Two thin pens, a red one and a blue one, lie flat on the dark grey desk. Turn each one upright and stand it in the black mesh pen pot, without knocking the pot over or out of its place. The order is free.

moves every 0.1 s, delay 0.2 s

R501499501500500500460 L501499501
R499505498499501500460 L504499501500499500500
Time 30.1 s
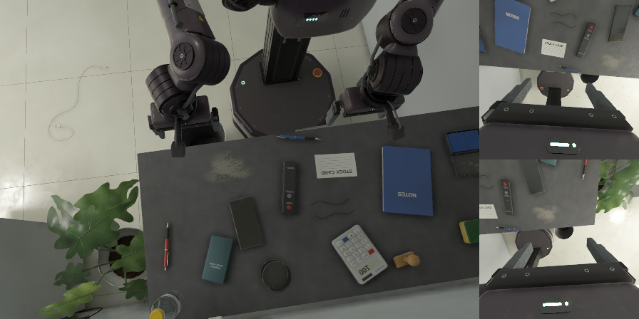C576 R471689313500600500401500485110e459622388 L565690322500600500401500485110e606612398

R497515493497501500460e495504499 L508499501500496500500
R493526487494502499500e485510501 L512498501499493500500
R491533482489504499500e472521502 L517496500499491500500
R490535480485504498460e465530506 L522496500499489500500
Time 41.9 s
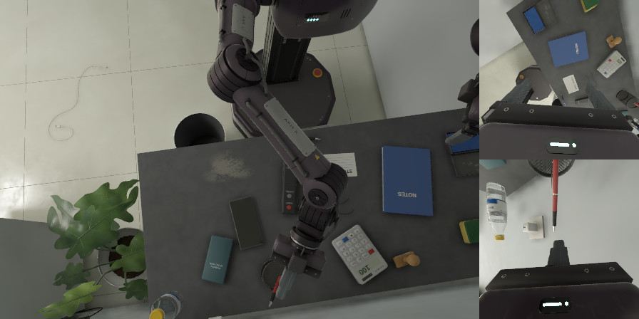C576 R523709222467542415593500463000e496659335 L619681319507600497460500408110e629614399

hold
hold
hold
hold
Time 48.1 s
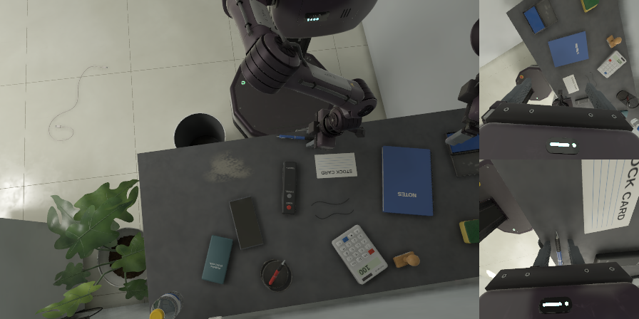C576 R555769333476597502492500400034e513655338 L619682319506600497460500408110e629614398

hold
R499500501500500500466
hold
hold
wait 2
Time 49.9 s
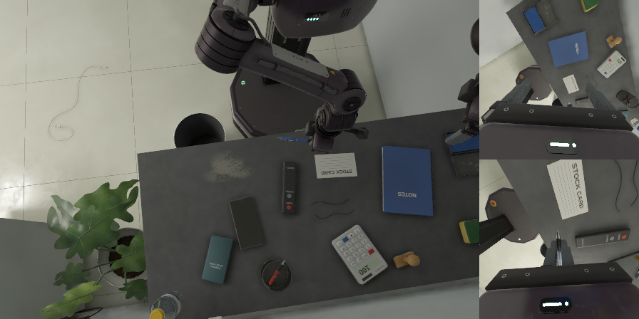C576 R552742321500600500483500401009e484642344 L619682319507600497460500408110e629614398

R491470463496507484500e467504512
R490472461495507485500
R490475460495506485500
R491477459495506484500
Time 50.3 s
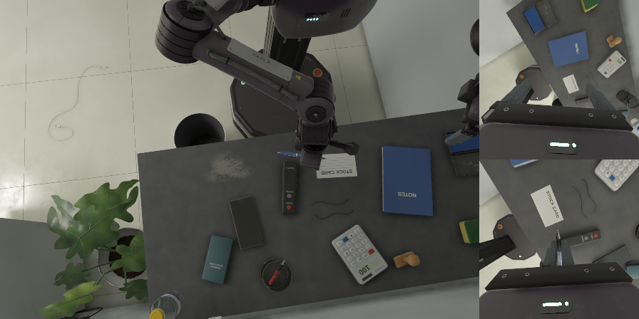C576 R549728304524597494473500404009e468644349 L619682319507600497460500408110e629614398

R490478459494506484500
R489479458493507485500e484512504
R490481457493507485500e488512502
R490483457493506485500
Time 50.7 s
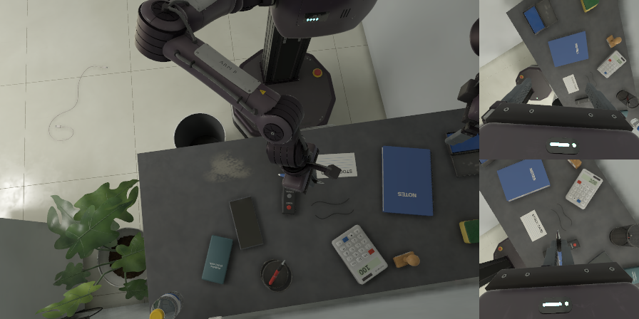C576 R544718285545588483465500406009e458650352 L619681319507600497460500408110e629614398

R490484456493506485500
R490485455492506486500
R490487455492507486500
R489489455491507485500
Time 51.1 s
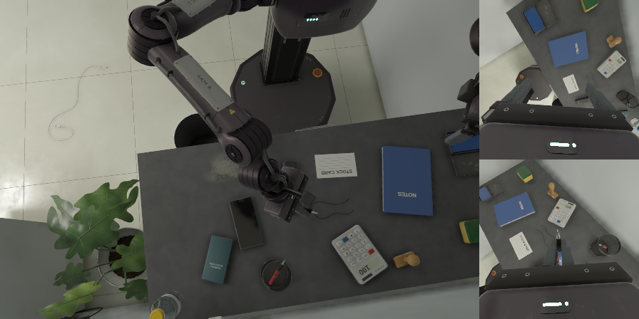C576 R540711265561573470456500410009e454657351 L619681319507600497460500408110e629614398

R489490454491506486500e504519490
R489492453491506486500e509519487
R491495455491506487500e512521485
R492498459491506488500
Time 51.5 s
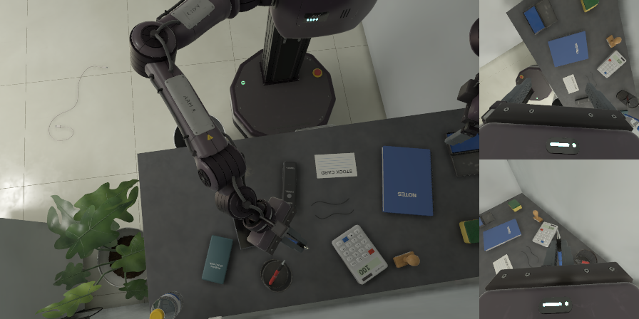C576 R535706244572554456448500415009e455665347 L619681319507600497460500408110e629614399

R494500468493505491500
R496502477496503495500
R499500488498501498500
hold
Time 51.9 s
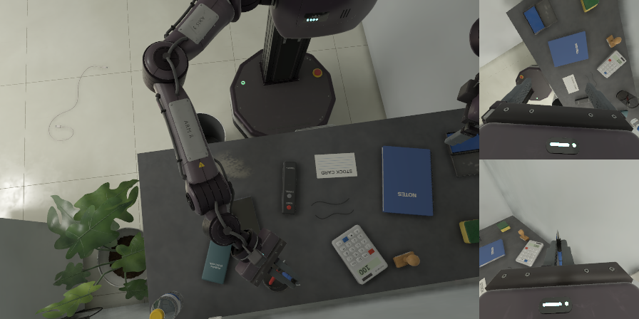C576 R531706227575537446441500419009e461673342 L619682319507600497460500408110e629614399

hold
R501499502
hold
R502506501
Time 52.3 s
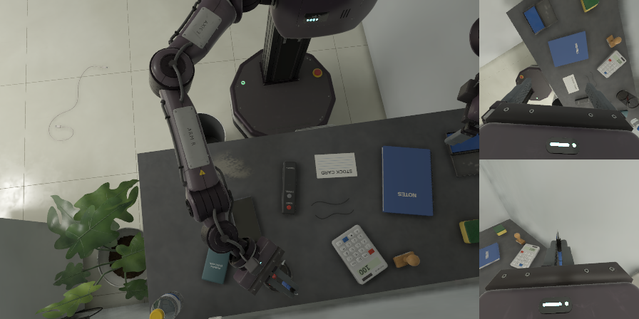C576 R531706225575536445441500419009e461674341 L619681319507600497460500408110e629614399

R502515502
R502526503500500499500
R501535503
R501541502
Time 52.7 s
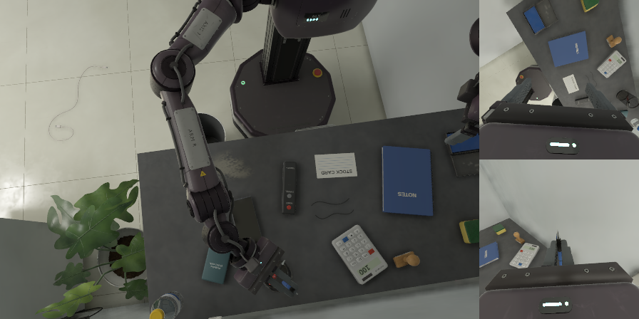C576 R531711225575536445441500419009e462677341 L619681319507600497460500408110e629614399

R502543502
R501539502499501500500
R501534502
R500526502
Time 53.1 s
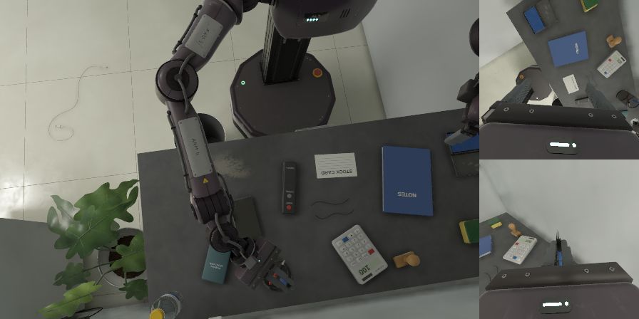C576 R531729225576536445441500419009e464687340 L619681319507600497460500408110e629614399

R501519502
R501512502e509506496
R501507502
R500501501
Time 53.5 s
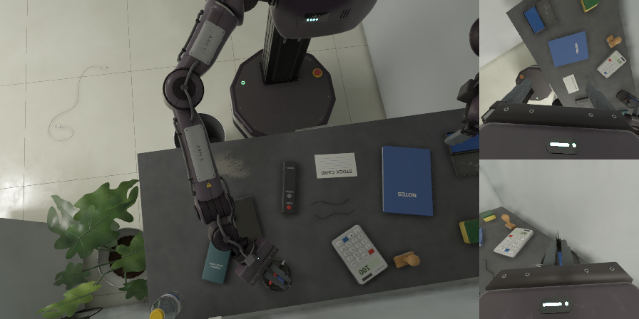C576 R531741225575535444440500420009e466692339 L619681319507600497460500408110e629614399

hold
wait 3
R501499502
R502498502
hold
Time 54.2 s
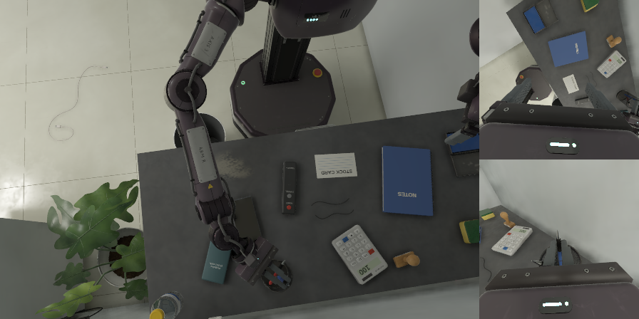C576 R531742225575535444440500420009e466692339 L619681319507600497460500408110e629614399

hold
R500499502
hold
R500499502500500500519
hold
R499498503
R498498503
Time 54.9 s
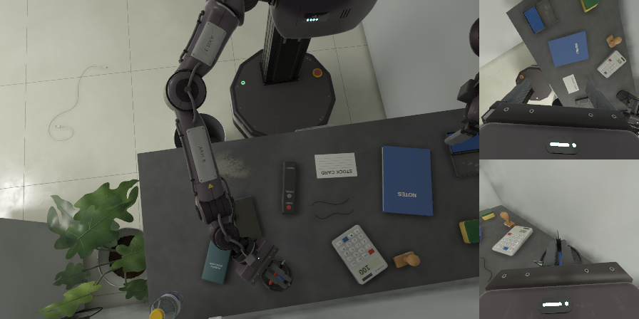C576 R531742226575535444440500420009e466692339 L619681319507600497460500408110e629614399

R498498503
R499498504
R498497504
R496493505
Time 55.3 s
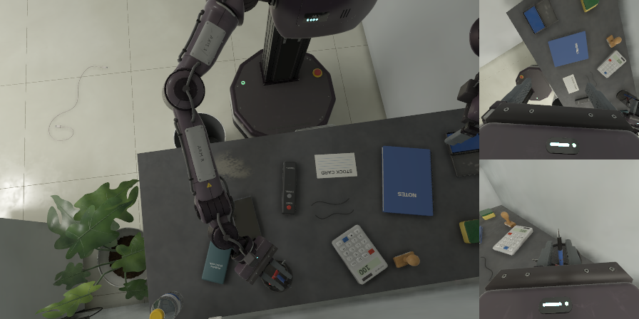C576 R531742226575535444440500420028e465691340 L619681319507600497460500408110e629614399

R493487507
R488479511
R483472515
R478466518
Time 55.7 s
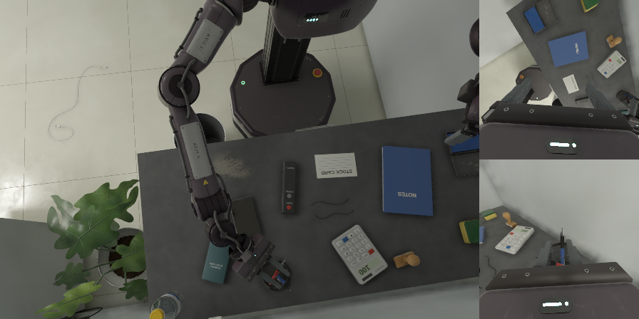C576 R528738228575535444440500420028e459688342 L619681319507600497460500408110e629614399

R476464519
R477465519
R481470517e485485515
R486477512
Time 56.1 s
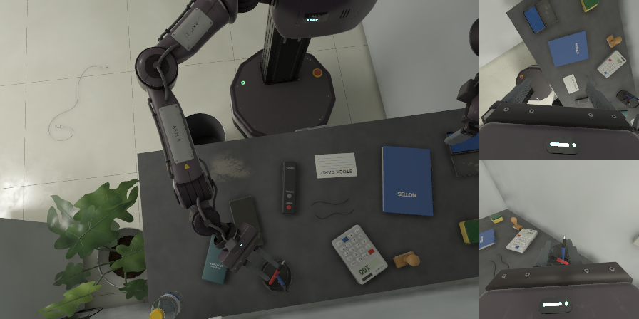C576 R518724236575535444440500420028e447680351 L618681319507600497460500408110e629614399

R491484508
R496491504
hold
hold
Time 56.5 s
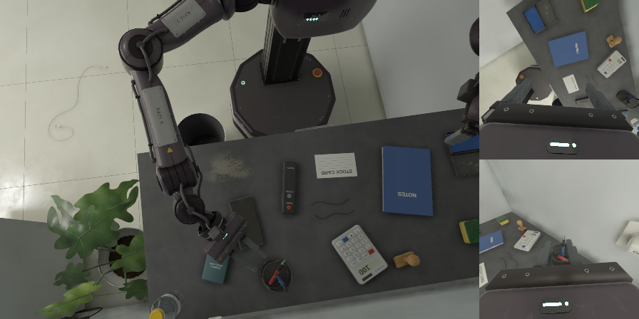C576 R512715240575535444440500420028e443677356 L619681319507600497460500408110e629614398

hold
R501499502
hold
hold
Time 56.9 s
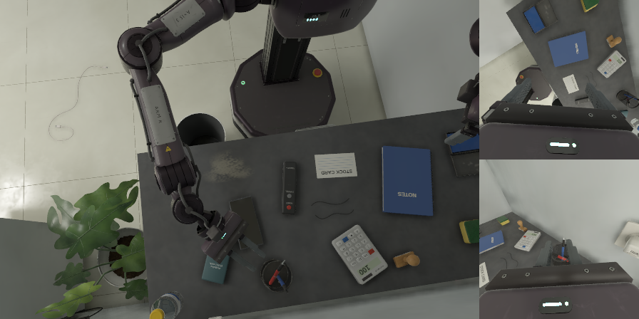C576 R512715240575535444440500420028e443677356 L619681319507600497460500408110e629614398

hold
hold
hold
hold
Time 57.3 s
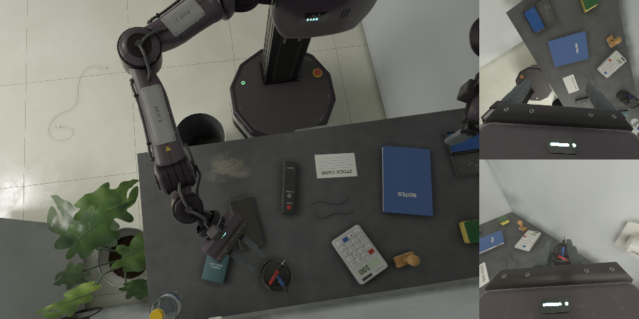C576 R512715240575535444440500420028e443677356 L619681319507600497460500408110e629614398

done
